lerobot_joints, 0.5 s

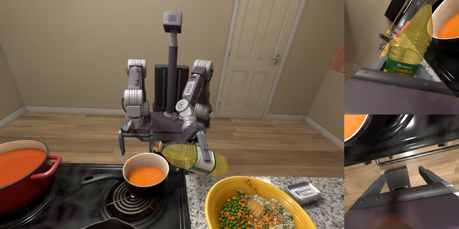R joints -5 16 92 0 72 5, 421 -156 14, 0 0 -100, 0 -100 0, 110. L joints -26 13 115 68 -34 -119, 589 84 112, 93 13 -34, -25 -42 -87, 77. Torso joints 505. Camera 1041 -38 545, -88 4 -47, 2 100 5
{"right_j1.pos": -5.1, "right_j2.pos": 16.0, "right_j3.pos": 92.0, "right_j4.pos": 0.0, "right_j5.pos": 72.1, "right_j6.pos": 5.1, "right_grip.pos": 100, "left_j1.pos": -25.8, "left_j2.pos": 12.7, "left_j3.pos": 114.8, "left_j4.pos": 67.9, "left_j5.pos": -34.3, "left_j6.pos": -118.5, "left_grip.pos": 70, "t1.pos": 505.0}

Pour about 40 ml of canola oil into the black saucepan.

{"right_j1.pos": -5.1, "right_j2.pos": 15.9, "right_j3.pos": 92.1, "right_j4.pos": 0.0, "right_j5.pos": 72.0, "right_j6.pos": 5.1, "right_grip.pos": 100, "left_j1.pos": -25.9, "left_j2.pos": 12.3, "left_j3.pos": 115.1, "left_j4.pos": 68.3, "left_j5.pos": -34.6, "left_j6.pos": -119.7, "left_grip.pos": 64, "t1.pos": 505.3}
